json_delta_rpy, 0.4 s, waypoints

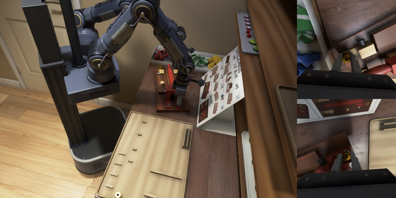R 392 -426 836, 0 0 -100, -63 -78 0, 24. L 523 -138 817, 0 0 -100, -80 -60 0, 23. Base. Camera -89 -1067 1601, 31 65 -70, 92 -40 3

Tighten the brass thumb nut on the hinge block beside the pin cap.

{"right": {"position": {"x": 0.6, "y": -0.6, "z": -4.1}, "rotation": {"roll": 0.2, "pitch": 0.2, "yaw": -0.2}, "grip": 0.00}, "left": {"position": {"x": -0.1, "y": 0.7, "z": 0.1}, "rotation": {"roll": 0.0, "pitch": -0.1, "yaw": 0.0}, "grip": 0.00}, "base": {"forward": 0.0, "left": 0.1, "turn_left": 0.0}}
